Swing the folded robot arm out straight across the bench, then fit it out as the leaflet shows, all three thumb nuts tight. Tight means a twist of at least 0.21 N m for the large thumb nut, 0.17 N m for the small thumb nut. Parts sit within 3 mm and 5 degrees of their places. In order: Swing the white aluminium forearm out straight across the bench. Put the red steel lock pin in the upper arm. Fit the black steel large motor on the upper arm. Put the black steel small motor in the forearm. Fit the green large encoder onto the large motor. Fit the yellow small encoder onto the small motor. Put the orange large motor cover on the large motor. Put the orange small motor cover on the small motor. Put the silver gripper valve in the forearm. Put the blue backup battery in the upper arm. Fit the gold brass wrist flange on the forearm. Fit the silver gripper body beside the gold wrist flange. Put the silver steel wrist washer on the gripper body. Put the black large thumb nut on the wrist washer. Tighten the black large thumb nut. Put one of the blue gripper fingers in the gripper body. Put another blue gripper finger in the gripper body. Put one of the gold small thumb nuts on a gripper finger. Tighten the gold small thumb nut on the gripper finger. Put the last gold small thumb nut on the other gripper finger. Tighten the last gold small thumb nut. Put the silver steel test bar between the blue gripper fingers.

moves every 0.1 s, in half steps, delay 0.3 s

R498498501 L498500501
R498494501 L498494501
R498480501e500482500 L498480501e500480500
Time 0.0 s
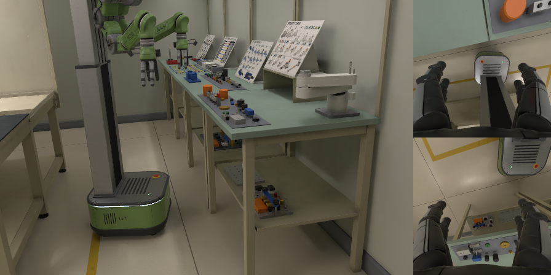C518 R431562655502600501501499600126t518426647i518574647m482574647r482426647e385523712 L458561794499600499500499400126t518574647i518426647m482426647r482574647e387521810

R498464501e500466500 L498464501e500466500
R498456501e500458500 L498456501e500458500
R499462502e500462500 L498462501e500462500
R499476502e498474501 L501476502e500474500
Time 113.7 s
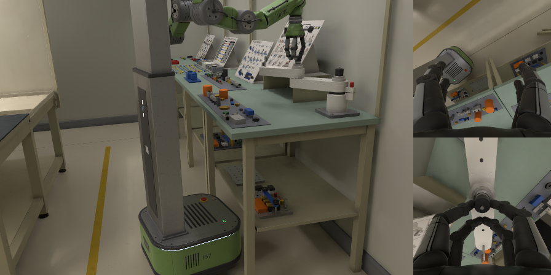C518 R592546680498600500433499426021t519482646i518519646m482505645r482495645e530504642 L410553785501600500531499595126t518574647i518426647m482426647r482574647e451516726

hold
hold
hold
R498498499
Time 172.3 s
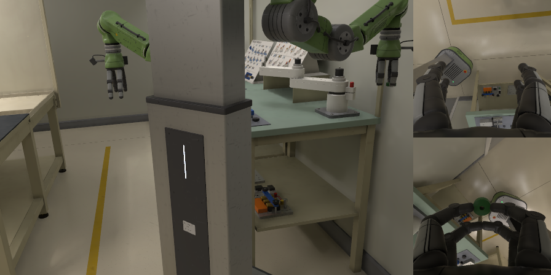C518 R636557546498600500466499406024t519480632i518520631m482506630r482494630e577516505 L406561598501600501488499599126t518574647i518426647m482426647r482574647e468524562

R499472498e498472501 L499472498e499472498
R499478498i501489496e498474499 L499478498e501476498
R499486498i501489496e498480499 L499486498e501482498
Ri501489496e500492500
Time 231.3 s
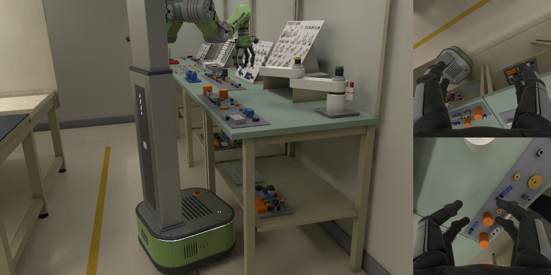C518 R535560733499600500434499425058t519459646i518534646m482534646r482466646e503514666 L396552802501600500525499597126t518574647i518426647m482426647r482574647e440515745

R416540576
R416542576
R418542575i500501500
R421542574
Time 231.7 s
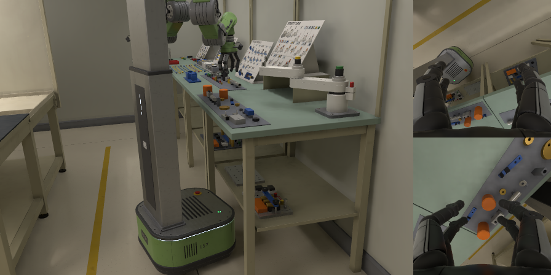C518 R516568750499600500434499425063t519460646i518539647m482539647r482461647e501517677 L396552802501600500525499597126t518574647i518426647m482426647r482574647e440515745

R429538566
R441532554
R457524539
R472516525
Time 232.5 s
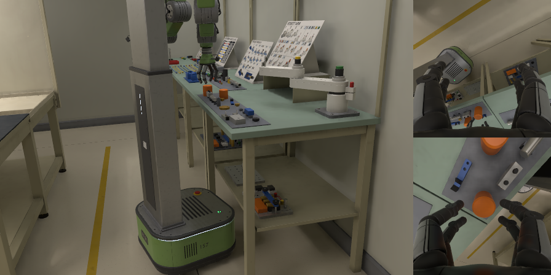C518 R491583773498600500434499425064t519460646i518540647m482540647r482460647e494514696 L396552802502600500525499597126t518574647i518426647m482426647r482574647e441515745

hold
hold
hold
hold
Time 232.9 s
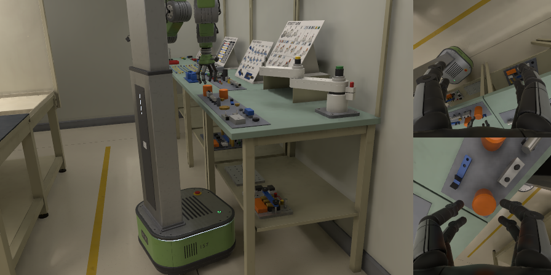C518 R491583774498600501434499425064t519460646i518540647m482540647r482460647e494514696 L396552802502600500525499597126t518574647i518426647m482426647r482574647e440515745

R501498498
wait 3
R496514495
R495530491
R495538491
R498536494
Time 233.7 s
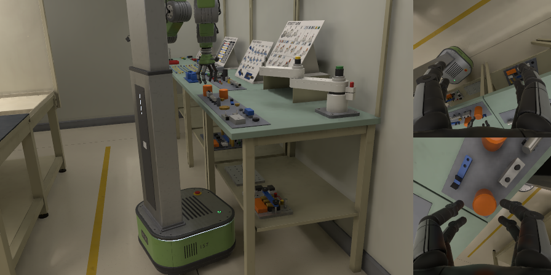C518 R491584773498600501434499425064t519460646i518540647m482540647r482460647e494514696 L396552802502600500525499597126t518574647i518426647m482426647r482574647e440515745

R499536496
R499534498
R499528498
R501522498
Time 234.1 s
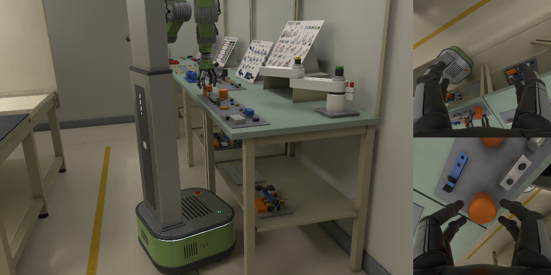C518 R490592772498600500434499425064t519460646i518540647m482540647r482460647e494515696 L396552802502600500525499597126t518574647i518426647m482426647r482574647e440515745

R501512498
hold
hold
hold
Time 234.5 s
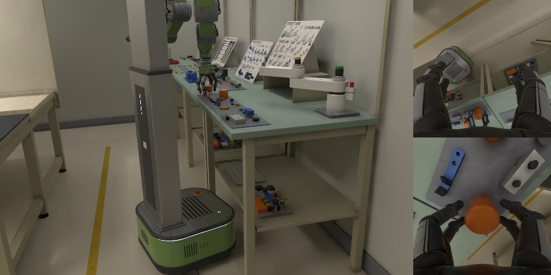C518 R490597773498600501434499425064t519460646i518540647m482540647r482460647e494516697 L396552802502600500525499597126t518574647i518426647m482426647r482574647e440515745

Rt500506500i500494500m500494500r500506500
Rt500511500i500489500m500489500r500511500
Rt500512500i500488500m500488500r500512500
Rt500505500i500496500m500496500r500504500
Rt500506499i500491498m500490498r500510498
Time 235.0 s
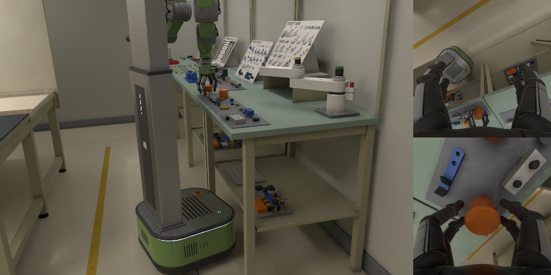C518 R490597773498600501434499425055t519465646i518536647m482536647r482464647e494516697 L396552802502600500525499597126t518574647i518426647m482426647r482574647e440515745

Rt500513496i500480494m500481494r500519494
Rt500521493i500470489m500470489r500529489
Rt500521493i500471490r500527490
Ri500473490
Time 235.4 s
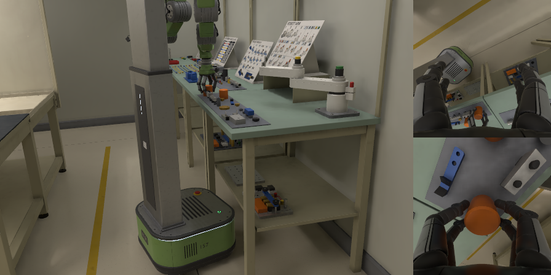C518 R490597772498600501434499425040t519472646i518528646m482527646r482473646e494516697 L396552802502600500525499597126t518574647i518426647m482426647r482574647e440515745

Rt499519494
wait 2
R499486498
R499470498
R499452498
R499444498
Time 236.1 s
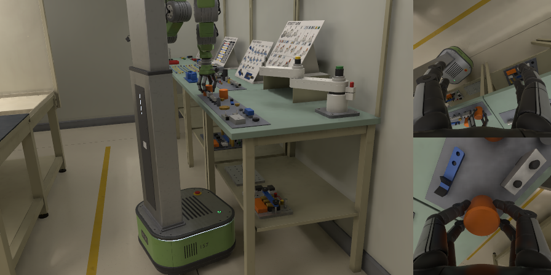C518 R490597772498600501434499425037t519473646i518527646m482525646r482475645e494516697 L396552802502600500525499597126t518574647i518426647m482426647r482574647e440515745

R501448498
R501462496
R501478498
R499492498
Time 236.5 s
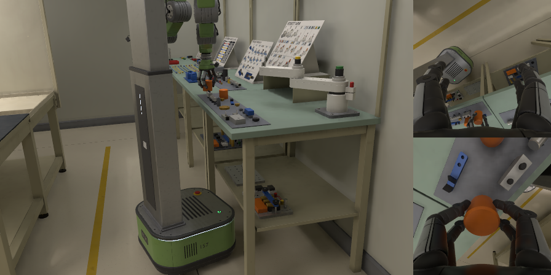C518 R490587773498600501434500425037t519473646i518527646m482525646r482475645e494515695 L396552802502600500525499597126t518574647i518426647m482426647r482574647e440515745

hold
hold
R515488487
R535476476
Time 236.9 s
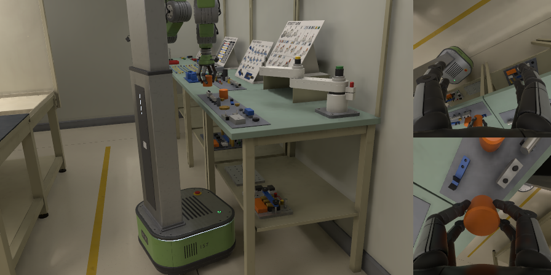C518 R490583772498600501434499425037t519473646i518527646m482525646r482475645e494515695 L396552802502600500525499597126t518574647i518426647m482426647r482574647e440515745

R557460461
R575448450
R587438442
R591436441
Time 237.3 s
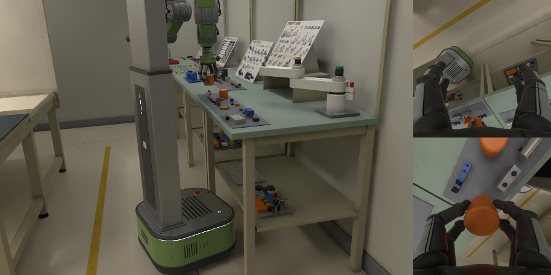C518 R495580769498600501434499425037t519473646i518527646m482525646r482475645e496516690 L396552802502600500525499597126t518574647i518426647m482426647r482574647e440515745

R591434441
R589436439
R591436439
R594438436
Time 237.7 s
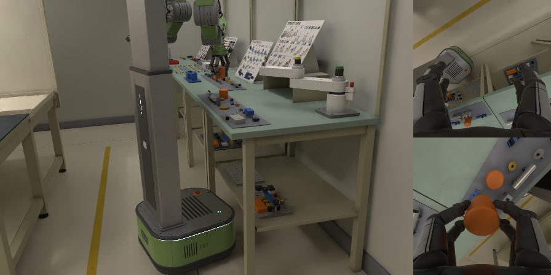C518 R513567757498600502434500425037t519473646i518527646m482525646r482475645e502515680 L396552801502600500525499597126t518574647i518426647m482426647r482574647e440515745

R595440431
R592444430
R594446428
R593448426
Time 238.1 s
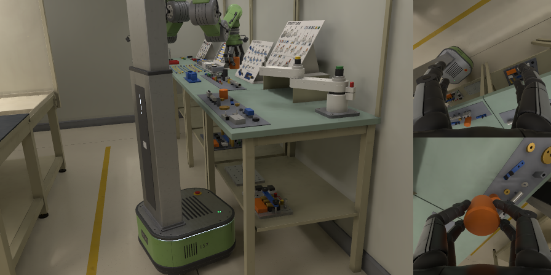C518 R533553745498600502434500425037t519473646i518527646m482525646r482475645e507510674 L396552802502600500525499597126t518574647i518426647m482426647r482574647e440515745

R593450424
R592454422e525448478 Le500502500
R590458416
R589462412
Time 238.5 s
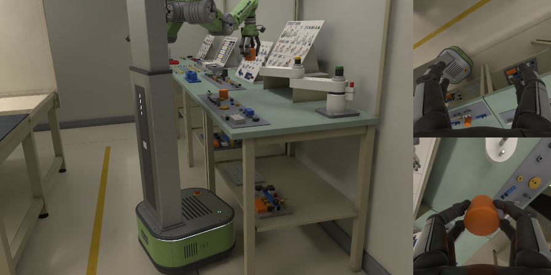C518 R552542729498600502434500425037t519473646i518527646m482525646r482475645e512503669 L396552802502600500525499597126t518574647i518426647m482426647r482574647e440515745

R591470412
R593474411e542486488
R591478410499502498500e546494487
R588482406e545488483
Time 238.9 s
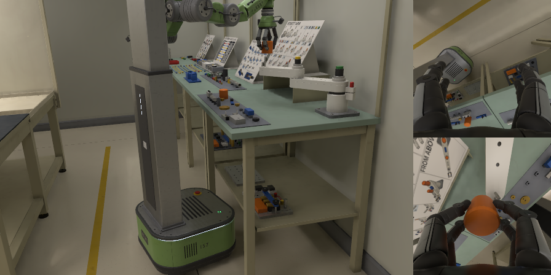C518 R571534712497600501434499425037t519473646i518527646m482525646r482475645e518494664 L396552802502600500525499597126t518574647i518426647m482426647r482574647e440516745

R585488405
R585494403i501473491m501475491r501525491
R582502400498500499500
R582508400
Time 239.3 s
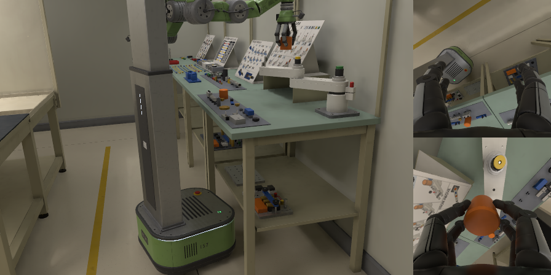C518 R591530693497600502434500425037t519474646i518527646m482525646r482475645e528491661 L396552802502600500525499597126t518574647i518426647m482426647r482574647e440516745

R582514400
R582520400
R578528401t499519493i501473490m501475491r501525491
R573534404i501473490m501475491r501525491e554498464
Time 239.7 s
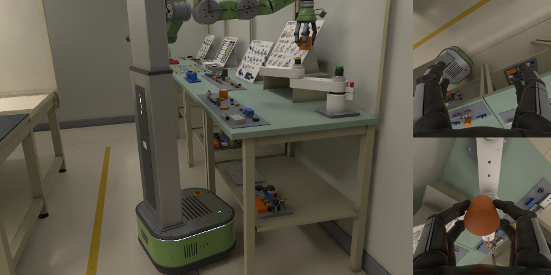C518 R608531672497600501433499425037t519474646i518526646m482525646r482475645e540489655 L396552801502600500525499597126t518574647i518426647m482426647r482574647e440516745

R563536414i501473490m501475491r501525491e548494465
R553536429i501473490m501475491r501525491e541502470 Le500500500
R537530448i501473490m501475491r501525491
R524520466i501473490m501475491r501525491
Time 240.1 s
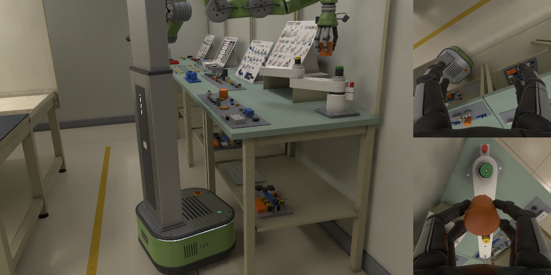C518 R624537652496600501434498425037t519474646i518526646m482525646r482475645e552488647 L396552801501600500525499597126t518574647i518426647m482426647r482574647e440516745

R512508484i501473490m501475491r501525491
R503502495i501473490m501475491r501525491
Ri502473490m502475491r502525491
Ri502473490m502475491r502525491
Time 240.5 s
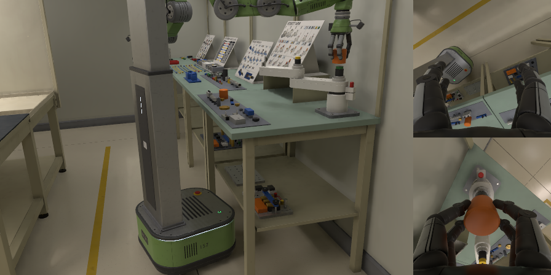C518 R632543642497600501434499425037t519474645i518527646m482525646r482475645e558488644 L396552801501600500525499597126t518574647i518426647m482426647r482574647e440516745

R498498501i502473490m502475491r502525491
Ri502473490m502475491r502525491
R498498501i502473490m502475491r502525491
R496498501i502473490m502475491r502525491
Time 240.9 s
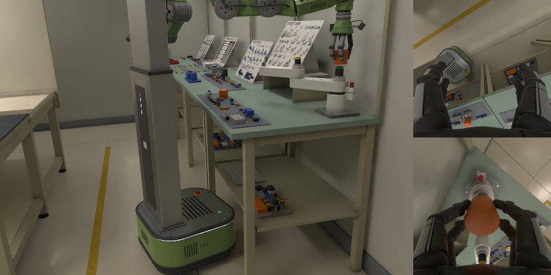C518 R632544642498600501433499425037t519474645i518527646m482525646r482475645e557488644 L396552801501600500525499597126t518574647i518426647m482426647r482574647e440516745

R496498501i502473490m502475491r502525491
Ri502473490m502475491r502525491
Ri502473490m502475491r502525491
Ri502473490m502475491r502525491
R498502501i502473490m502475491r502525491
R498508501i502473490m502475491r502525491
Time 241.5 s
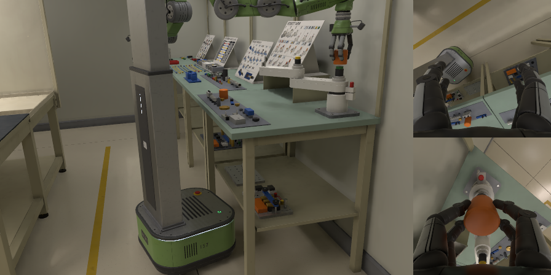C518 R632544642498600501433499425037t519474645i518527646m482525646r482475645e557489644 L396552801501600500525499597126t518574647i518426647m482426647r482574647e440516745

R498518501i502473490m502475491r502525491
R498530501i502473490m502475491r502525491
R498538501i502473490m502475491r502525491
R498544501i502473490m502475491r502525491
R498538501i502473490m502475491r502525491
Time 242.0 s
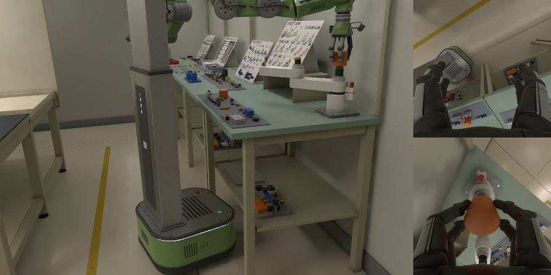C518 R632547642498600501433499425037t519474645i518526646m482525646r482475645e557490644 L396552801501600500525499597126t518574647i518426647m482426647r482574647e440516745

R498526501i502473490m502475491r502525491
R498514499i502473490m502475491r502525491
R498510499i502473490m502475491r502525491
R498506499i502473490m503475491r502525491
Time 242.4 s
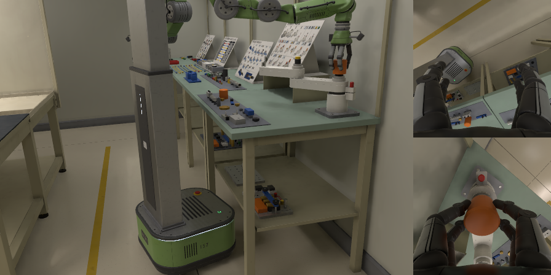C518 R632555642498600501433499425037t519474645i518526646m482525646r482475645e557494644 L396552801501600500525499597126t518574647i518426647m482426647r482574647e440516745

Ri503473490m503475491r503525491
Rt498519493i503473490m503475491r503525491
Ri503473490m503475491r503525491
Ri503473490m503475491r503525491
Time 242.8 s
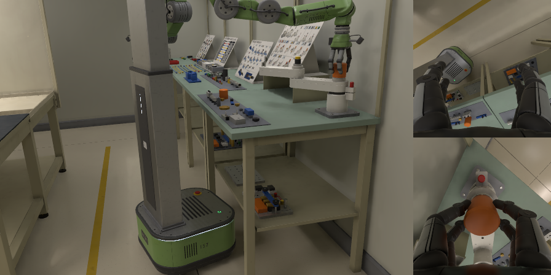C518 R632558642498600501433499425037t519474645i518526646m482525646r482475645e557495644 L396552801501600500525499597126t518574647i518426647m482426647r482574647e440516745

R498500501i503473490m503475491r503525491
R498506501i503473490m503475491r503525491
R498508501i503473490m503475491r503525491
R498510499i503473490m503475491r503525491
R499512498i503473490m503475491r503525491
R499510498i503473490m503475491r503525491
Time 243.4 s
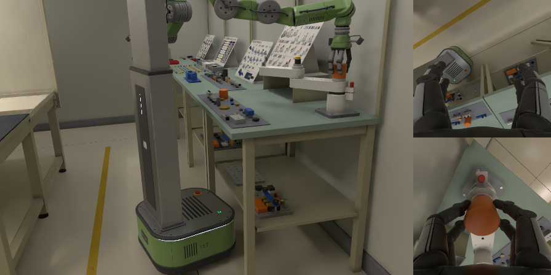C518 R632558642498600501433499425037t519474645i518527646m482525646r482475645e557495644 L396552801501600500525499597126t518574647i518426647m482426647r482574647e440516745

Ri503473490m503475491r503525491
Ri503473490m503475491r503525491
Ri503473490m503474491r503525491
R499508498i503473490m503474491r503525491
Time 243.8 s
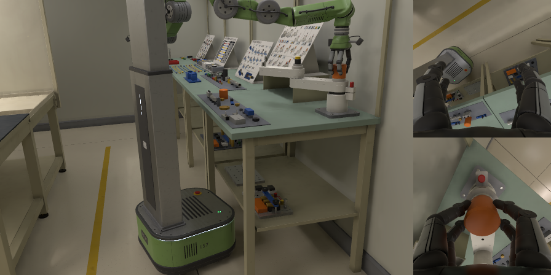C518 R632559642498600500433499425037t519474645i518527646m482525646r482475645e557495644 L396552802502600500525499597126t518574647i518426647m482426647r482574647e440516745

R499502498i503473490m503475491r503525491
R499498498i503473490m503475491r503525491
R499494498i503473490m503475491r503525491
R498492499i503473490m503474491r503525491
Ri503473490m503474491r503525491
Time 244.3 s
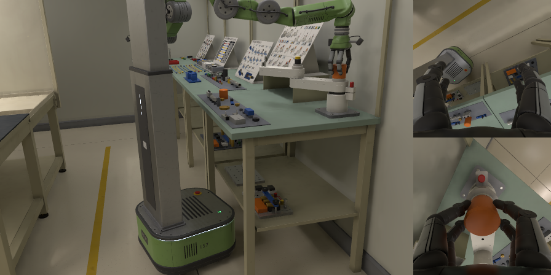C518 R632559642498600501433499425037t519474645i518527646m482525646r482475645e557495644 L396552801501600500525499597126t518574647i518426647m482426647r482574647e440516745

Ri503473490m503474491r503525491
Ri503473490m503474491r503525491
R499492498i503473490m503474491r503525491
Ri503473490m503475491r503525491
Ri503473490m503474491r503525491
Rt499510497i502486496m502487496r502513496
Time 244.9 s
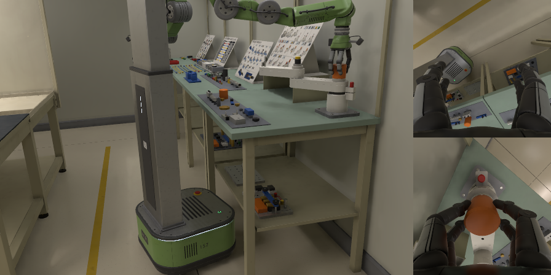C518 R632558642498600501433499425037t519474645i518527646m482525646r482475646e557495644 L396552801501600500525499597126t518574647i518426647m482426647r482574647e440516745

Rt500501500i500499500m500499500r500501500
Rt500499500i500501500m500501500r500499500
Rt500499500i500501500m500501500r500499500
Rt500498500i500501500m500502500r500498500
Rt500498500i500502500m500502500r500498500
Rt499490500i500509500m500510500r500490500
Rt499488501i500513500m500514500r500485500
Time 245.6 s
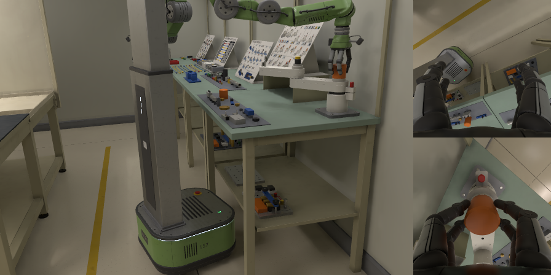C518 R632558642498600501433499425041t519472646i518529646m482528647r482473646e557495644 L396552801501600500525499597126t518574647i518426647m482426647r482574647e440516745

Rt499491501i500510500r500486500
Ri500505500m500506500r500494500
Rm500501500
Rm500499500r500502500
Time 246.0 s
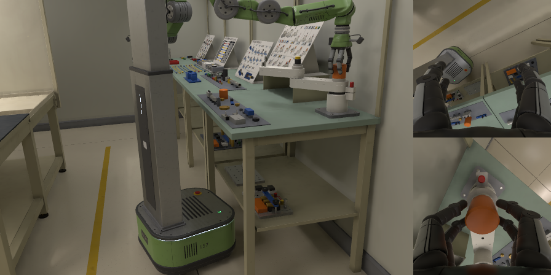C518 R632557642498600501433499425061t519462646i518538647m482538647r482462646e557495644 L396552801501600500525499597126t518574647i518426647m482426647r482574647e440516745

hold
Rm500499500
R498488501
R498468501
R496448501
R496438501
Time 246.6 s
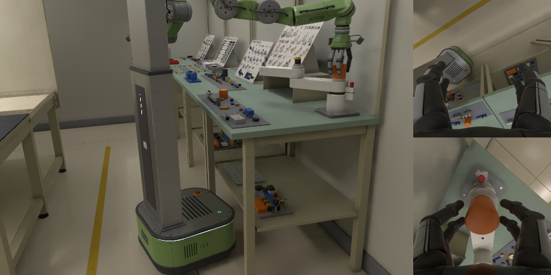C518 R632558642498600501433499425065t518460647i518541646m482541647r482459646e557495644 L396552801501600500525499597126t518574647i518426647m482426647r482574647e440516745

R482436511
R463444529
R440458550501502502500
R420472569
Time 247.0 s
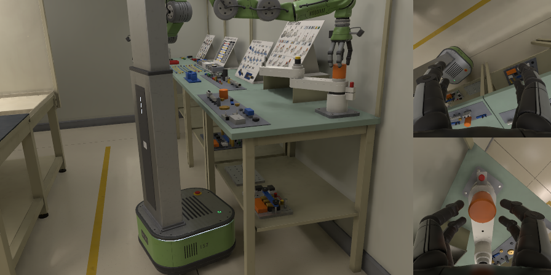C518 R632547643498600501433499425065t518460647i518541646m482541647r482460646e556491645 L396552801501600500525499597126t518574647i518426647m482426647r482574647e440516745

R407486581
R402494586
R402502586501502502500
R404510588
